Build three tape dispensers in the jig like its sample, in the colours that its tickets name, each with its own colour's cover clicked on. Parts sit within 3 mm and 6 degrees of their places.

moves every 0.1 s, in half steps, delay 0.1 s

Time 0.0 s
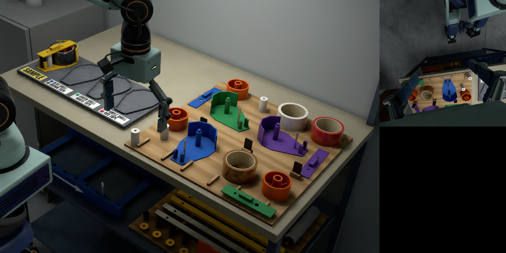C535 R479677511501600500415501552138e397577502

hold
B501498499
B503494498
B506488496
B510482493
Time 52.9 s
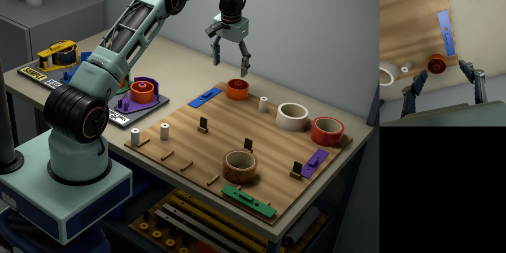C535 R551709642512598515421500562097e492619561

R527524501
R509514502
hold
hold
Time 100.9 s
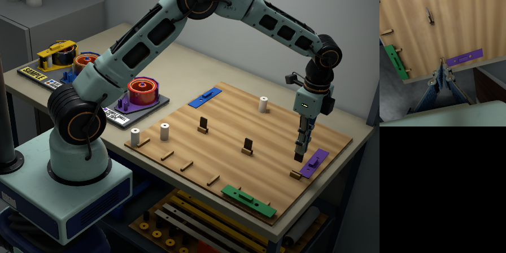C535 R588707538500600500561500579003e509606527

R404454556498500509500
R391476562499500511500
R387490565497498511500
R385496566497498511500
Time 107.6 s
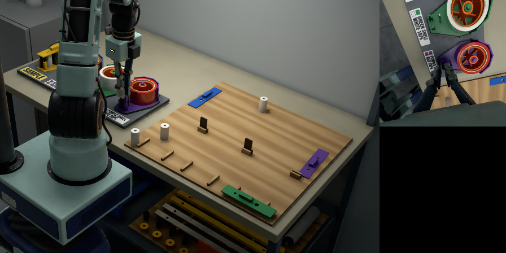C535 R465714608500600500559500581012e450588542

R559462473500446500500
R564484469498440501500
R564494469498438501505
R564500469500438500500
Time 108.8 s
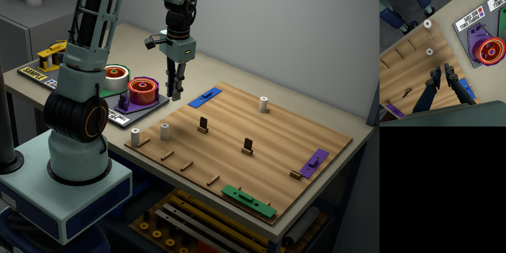C535 R504704589499600500437499578014e466584529

R566502469499438498505
R565500471500438500500
R565500471500438500503
R564502469502438499500
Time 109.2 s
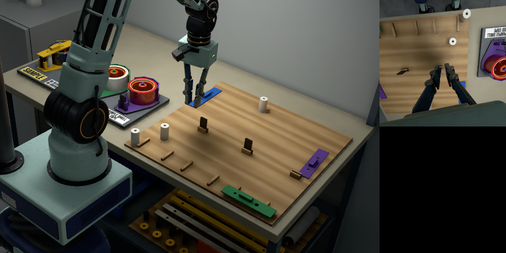C535 R519705582500600500409500541019e473585527

R564502469502438499500
R564502469500438500500
R566502469500436500500
R564502469502438499503
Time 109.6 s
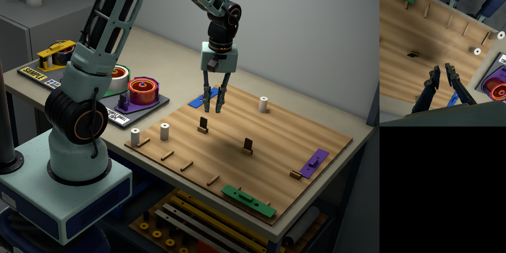C535 R533705575499600500400499495019e480587525

R564502469501438498500
R565504471501438498500
R563508472500440500497
R560516471500444500500
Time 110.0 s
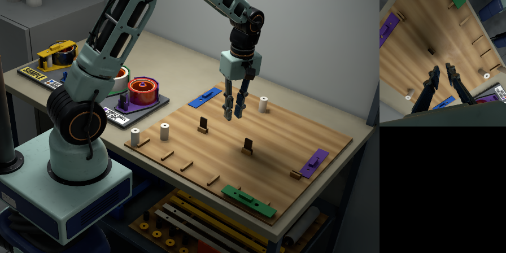C535 R547706569500600500414500450022e488590522

R551522475502452499500
R535528484501466498500
R517526493499482498500
R506516498
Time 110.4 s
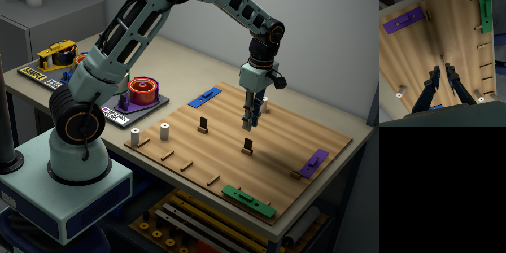C535 R558710563499600500436500423019e497594520

R502506499
hold
hold
hold
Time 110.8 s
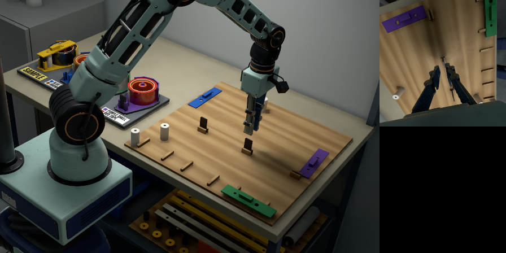C535 R558712563500600500438500421019e498595520

hold
hold
R499512496500498500500
R498526492
R498538492
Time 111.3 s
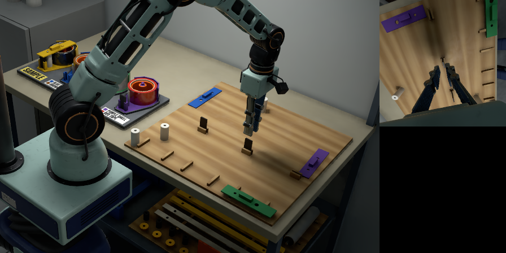C535 R558714562500600500439500421019e499595521

R499542498
R500538500
R500526500
R500512500
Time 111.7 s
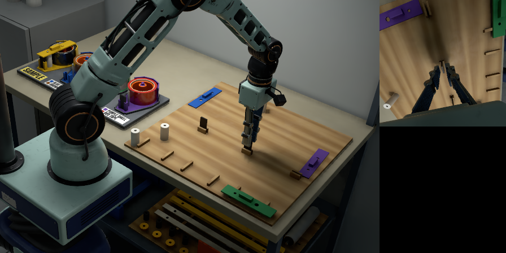C535 R558722562500600500439500421019e502598522

hold
hold
R500500500500500500481
hold
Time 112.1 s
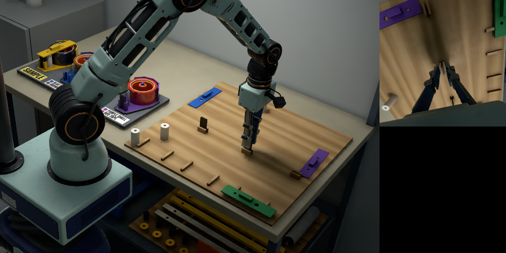C535 R558723562500600500439500421019e502599522

hold
hold
hold
hold
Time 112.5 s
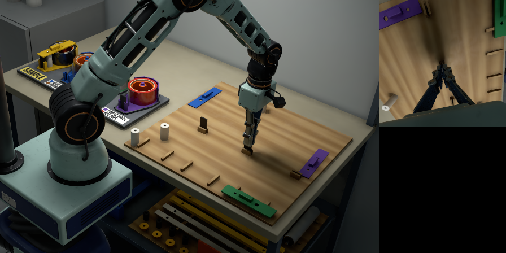C535 R558723562500600500439500421003e503599522

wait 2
R500486500
R500466500
R500436500
R495414504
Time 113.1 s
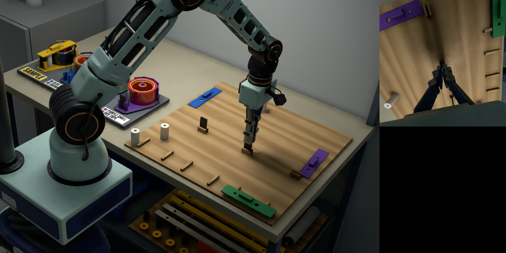C535 R558720562500600500439500421003e501598521

R466410518499500504500
R434422537498500507500
R409448553498500507500
R398472558498500509500
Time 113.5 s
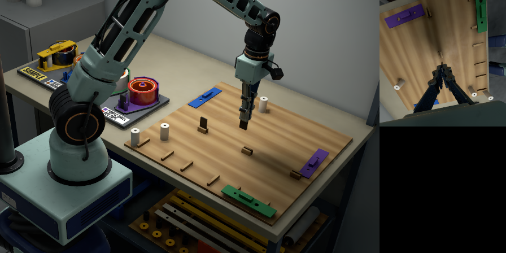C535 R551702566498600500439499421003e491590519

R393488561499500511500
R391496562499500511500
R391498562499498511500
R391498562499498511500
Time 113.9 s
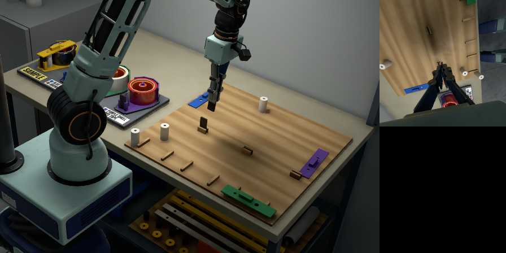C535 R528698579492600499439494421003e483587522

R393500561499500511500
R392500560499500511500
R392498560499500511500
R393498561499500511500
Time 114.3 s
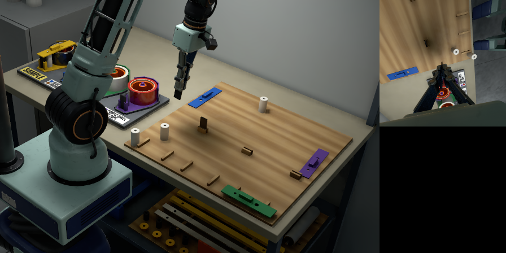C535 R504698593485599497440489420003e479587527

R393498561501500510500
R391498562501500510500
R391498562500498508500
R394500559498498509500
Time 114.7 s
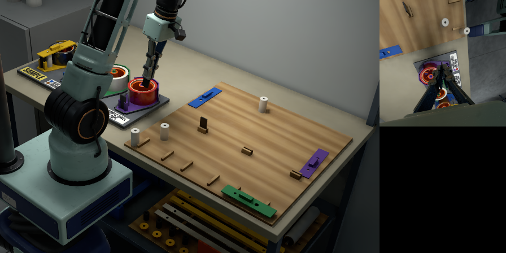C535 R481697607478598497441484421003e476589534

R398500558499500511500
R403504554501500510500
R412514550502500508500
R417524546502500506500
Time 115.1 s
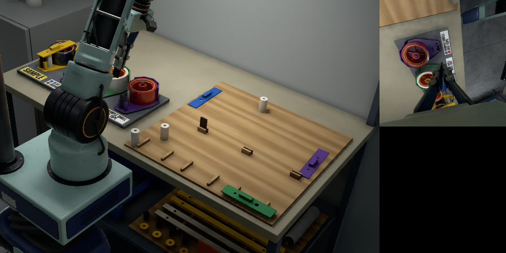C535 R458698619472596495443479420003e473593544

R432542538500500506500
R454556528
R477554515501500504500
R493538504
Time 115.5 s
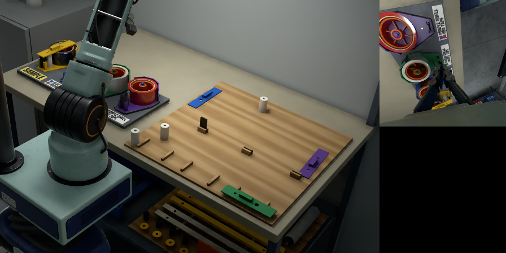C535 R444706628469595494444477420003e472600554

R502518499
R502506499
hold
hold
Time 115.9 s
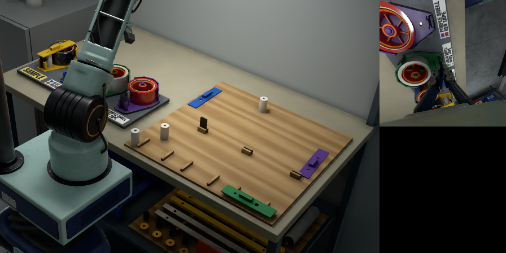C535 R443711629468594495445477420003e473602556

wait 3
R500508500
R500514500
R500514500
R501508502
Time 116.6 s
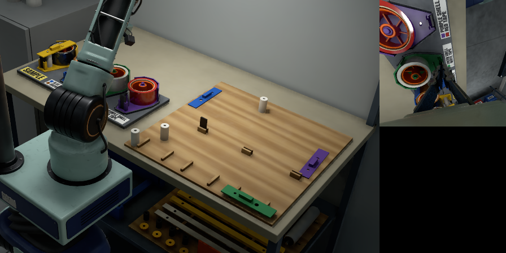C535 R443713629468594495445477420003e473603557

R503504503
R504506505
R505506503
R506506500501502498500
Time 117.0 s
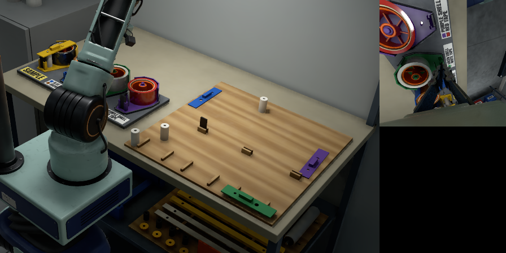C535 R443714629468594495445477420003e473603558

R503502497502502491500
R499504498503502482500
R493506498503502474500
R489506497503502468500
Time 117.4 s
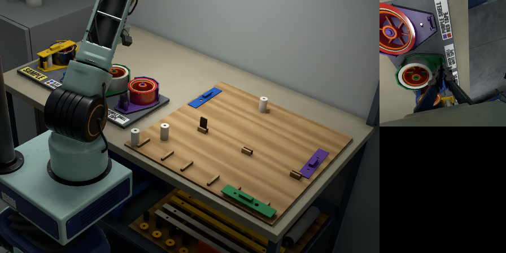C535 R443714629475597497442483421003e470602557

R487508497504502463500
R487510497503502466500
R491506498503502481500
hold
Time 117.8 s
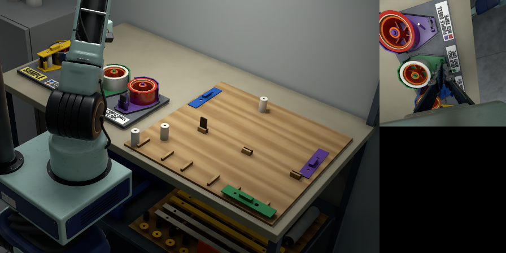C535 R440716628499600499438499421003e456598557

R500498500500500500500
R500498500
hold
hold
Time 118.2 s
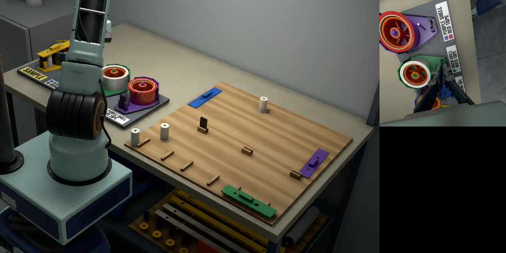C535 R440716628500600500438500421003e455598557

R500506500
R498512499
R498516499
R498518501
R498516501
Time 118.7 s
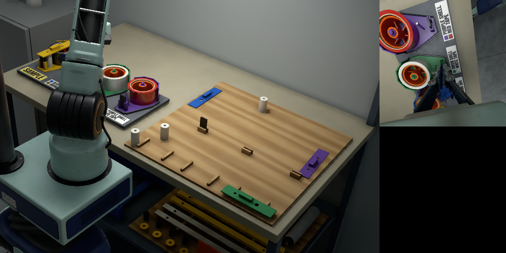C535 R439718628500600500438500421003e455599558

R498514501
R500508500
hold
hold
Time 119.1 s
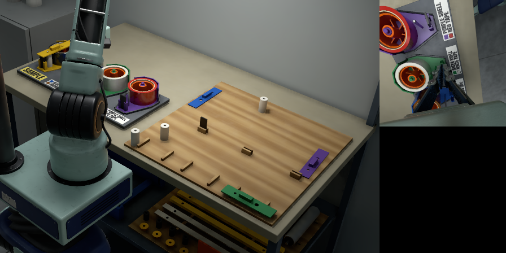C535 R439721628500600500438500421003e455600559

R500502500500500500514
R500502500500500500506
hold
hold
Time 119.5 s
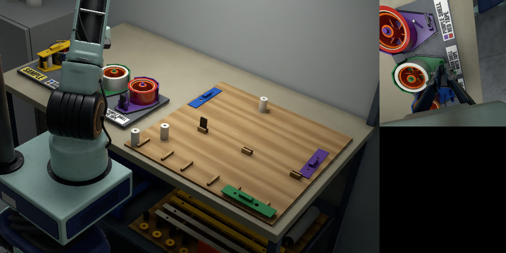C535 R439721628500600500438500421012e455600559

hold
hold
R500486500
R502468499
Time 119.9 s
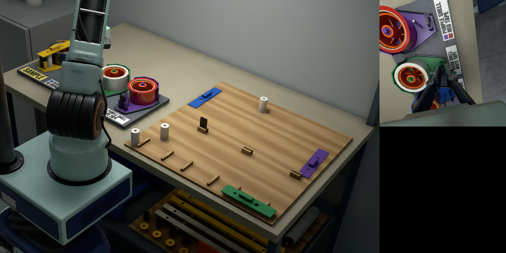C535 R439721628500600500438500421012e455600559

R514444492
R534428482500500500504
R566438469
R594460459
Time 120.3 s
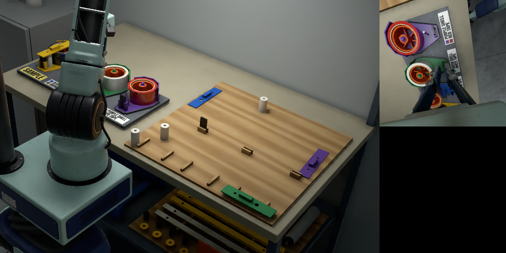C535 R444708626500600501438501421016e456595552

R609480453
R611492450
R612500448
R614504449
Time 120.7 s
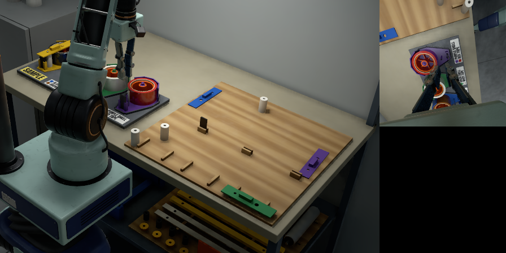C535 R468704615500600501438500421016e463589541

R613504450
R613504450500500500504
R611502450
R611502450
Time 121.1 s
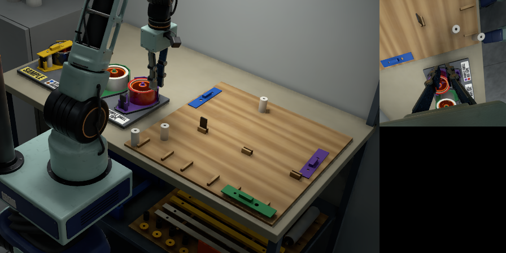C535 R492705603499600501438500421020e470587534

R613506450
R613510450
R602518455
R585524463
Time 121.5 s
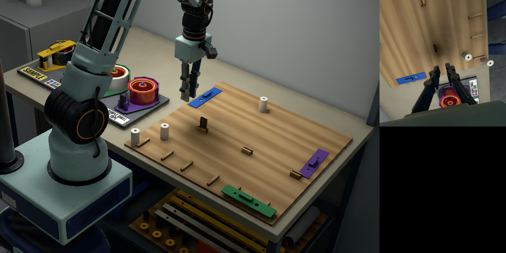C535 R517706592499600500438500421020e478588530

R554528477499498498503
R527526486
R509516495499500498497
hold
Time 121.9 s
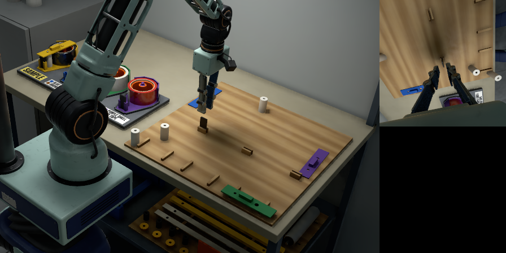C535 R527712587499600500439500421023e484591530

hold
hold
hold
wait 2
R499512498
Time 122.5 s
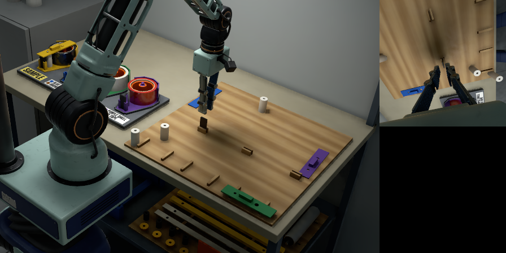C535 R527712587500600500439500421019e485591530

R499526496
R499538496
R499544498
R500538500
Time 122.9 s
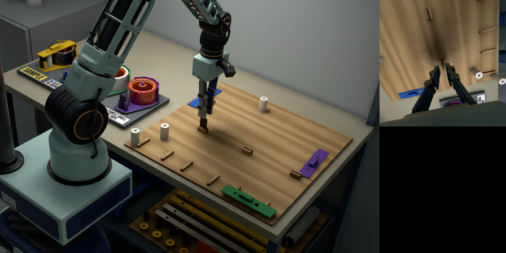C535 R527717587500600500439500421019e486592532

R500526500
hold
R500502500
R500500500500500500481
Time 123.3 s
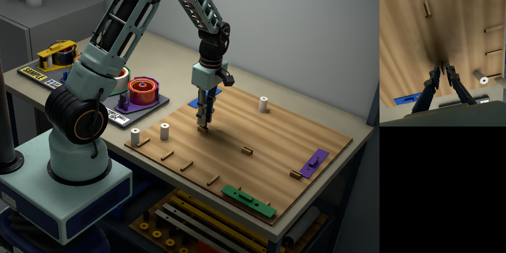C535 R527723587500600500439500421019e489595534

hold
hold
hold
hold
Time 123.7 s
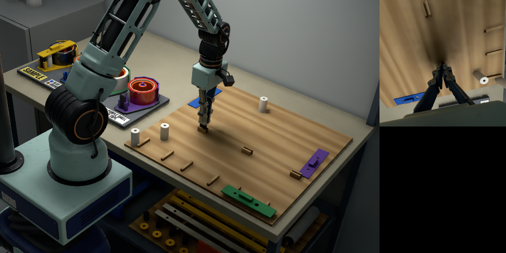C535 R527723586500600500439500421003e489595534

hold
hold
hold
R500484500
R500464500
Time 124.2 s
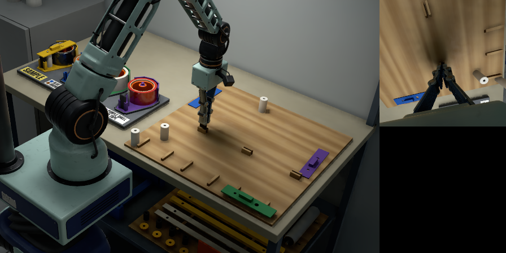C535 R527723586500600500439500421003e489595534

R498434501
R493412504
R462408521499500504500
R428426539498500507500
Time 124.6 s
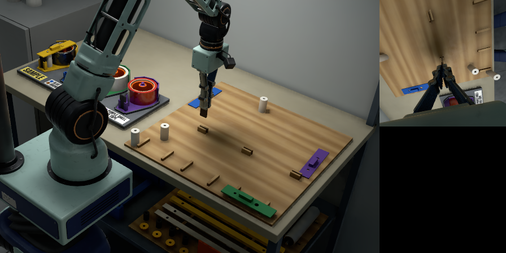C535 R525707587500600500439500421003e483590529

R403450554496500509500
R392474560497500511500
R391490562499500511500
R387496563499498511500
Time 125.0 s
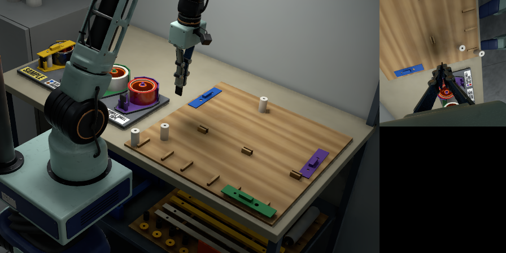C535 R505698599494600499439495421003e476587530

R386500561499498511500
R389500563499500511500
R389498563499500511500
R386498561501500512500e479516543
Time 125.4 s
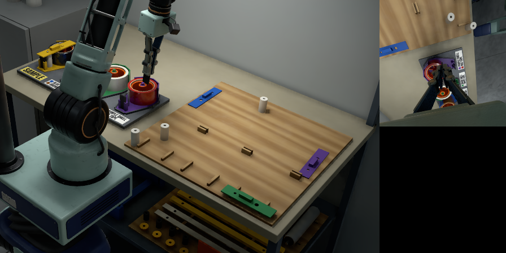C535 R480697613486599497440489421003e473589537

R386500561501500510500
R388498561501500510500
R389498563499498511500
R391500562499498511500
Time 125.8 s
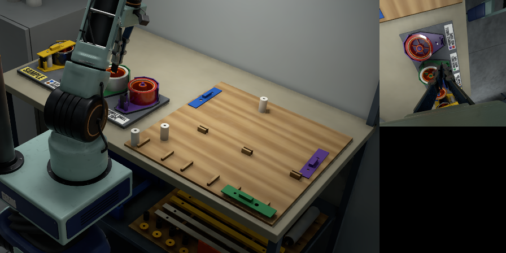C535 R455697627479598497441485421003e468593547

R394502559501500510500
R399504555501500510500
R406510551501500510500
R414522547500500508500
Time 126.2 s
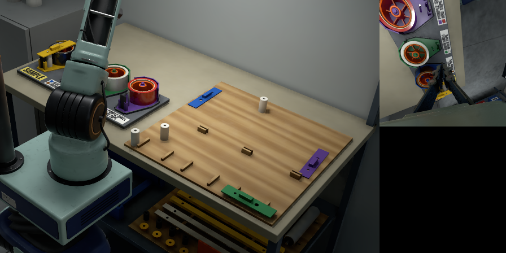C535 R433697640472596495443480420003e463602559

R428540539502500506500
R446556530502500506500
R473554516
R493540506
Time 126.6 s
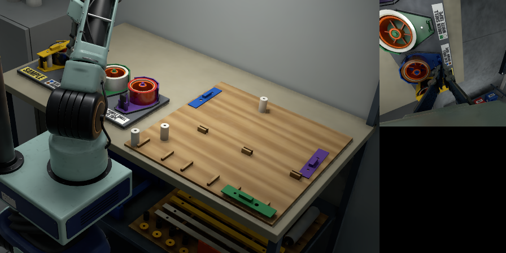C535 R418707648468595495444477420003e458611569

R502520499
hold
hold
hold
hold
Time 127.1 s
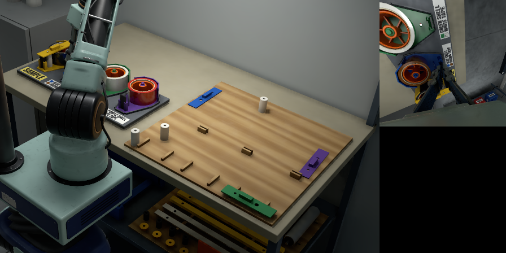C535 R418711648468595495444477420003e458614571

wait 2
R498508501
R499516502
R501516502
R500508500
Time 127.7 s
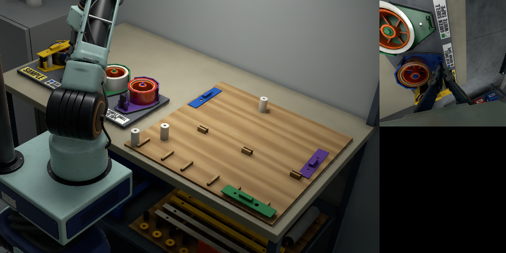C535 R418713648468595495444477420003e458614572

R502504501
R503504503
R505504503
R504502501
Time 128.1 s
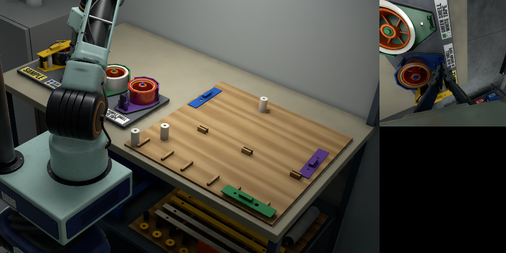C535 R419714648468595495444477420003e458615572

R504502499502500493500
R501502498501502483500
R495504497503504472500
R489508497505502465500
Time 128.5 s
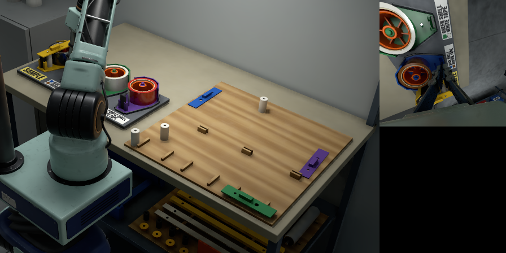C535 R418714648475597496442482421003e456614572

R485508498505502465500
R485510498503502468500
R489504499503500481500
hold
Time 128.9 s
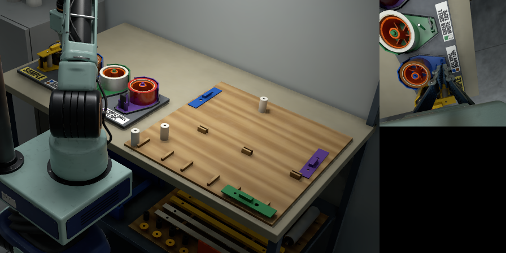C535 R415716648499600499438499421003e442613571

hold
R500500500500500500500
R498502501
R498512501
